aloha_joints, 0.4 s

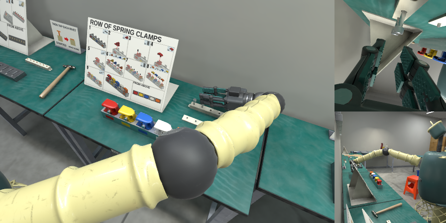R joints 108 34 28 51 26 -100 60, 881 -333 93, -27 93 -26, -96 -28 -1, 28. Torso joints 465. Base. Camera 377 -571 637, 48 42 -77, 67 -74 1
[1.883, 0.593, 0.488, 0.892, 0.457, -1.743, 1.040, 0.25, 0.465, 0.000, 0.000, 0.000]

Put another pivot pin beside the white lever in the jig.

[1.870, 0.591, 0.488, 0.887, 0.457, -1.742, 1.031, 0.25, 0.465, 0.000, 0.000, 0.000]
